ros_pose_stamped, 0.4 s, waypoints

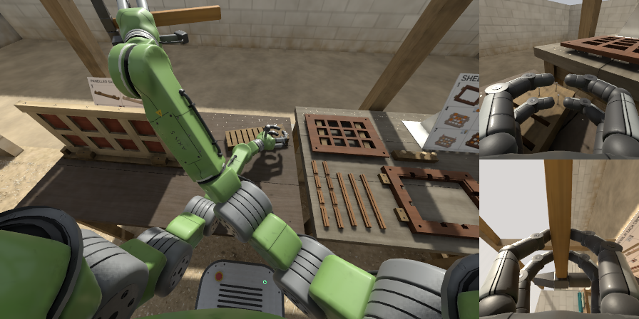R 595 297 1273, 90 42 5, 5 2 -100, 19, tips 18 -15 146, 18 20 146, -18 18 146, -18 -13 145. L 735 -135 810, 70 -70 -10, -71 -71 0, 12, tips 18 14 130, 18 -14 130, -18 -14 130, -18 14 131. Base. Head 6 53. Camera 108 9 1395, 60 6 -80, 10 -99 0
right_pose: {position: {x: 0.5948, y: 0.2966, z: 1.2730}, orientation: {x: -0.581, y: 0.368, z: -0.389, w: 0.612}}
right_gripper: {position: 0.0190}
right_thumb: {thumb_x: 0.0184, thumb_y: -0.0151, thumb_z: 0.1459}
right_index: {index_x: 0.0184, index_y: 0.0199, index_z: 0.1459}
right_middle: {middle_x: -0.0184, middle_y: 0.0185, middle_z: 0.1459}
right_ring: {ring_x: -0.0184, ring_y: -0.0133, ring_z: 0.1452}
left_pose: {position: {x: 0.7351, y: -0.1351, z: 0.8098}, orientation: {x: 0.686, y: -0.285, z: 0.619, w: 0.255}}
left_gripper: {position: 0.0120}
left_thumb: {thumb_x: 0.0184, thumb_y: 0.0140, thumb_z: 0.1303}
left_index: {index_x: 0.0184, index_y: -0.0140, index_z: 0.1305}
left_middle: {middle_x: -0.0184, middle_y: -0.0137, middle_z: 0.1302}
left_ring: {ring_x: -0.0184, ring_y: 0.0140, ring_z: 0.1306}
base: {forward: 0.0000, left: 0.0000, turn_left: 0.000}
head: {pan: 0.101, tilt: 0.920}

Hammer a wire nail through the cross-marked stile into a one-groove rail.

right_pose: {position: {x: 0.5948, y: 0.2962, z: 1.2738}, orientation: {x: -0.580, y: 0.370, z: -0.388, w: 0.613}}
right_gripper: {position: 0.0040}
right_thumb: {thumb_x: 0.0185, thumb_y: 0.0165, thumb_z: 0.1276}
right_index: {index_x: 0.0184, index_y: -0.0250, index_z: 0.1185}
right_middle: {middle_x: -0.0184, middle_y: -0.0256, middle_z: 0.1174}
right_ring: {ring_x: -0.0184, ring_y: 0.0267, ring_z: 0.1182}
left_pose: {position: {x: 0.7437, y: -0.1429, z: 0.8018}, orientation: {x: 0.687, y: -0.285, z: 0.618, w: 0.255}}
left_gripper: {position: 0.0122}
left_thumb: {thumb_x: 0.0184, thumb_y: 0.0145, thumb_z: 0.1303}
left_index: {index_x: 0.0184, index_y: -0.0139, index_z: 0.1305}
left_middle: {middle_x: -0.0184, middle_y: -0.0139, middle_z: 0.1303}
left_ring: {ring_x: -0.0184, ring_y: 0.0142, ring_z: 0.1307}
base: {forward: 0.0000, left: 0.0002, turn_left: 0.000}
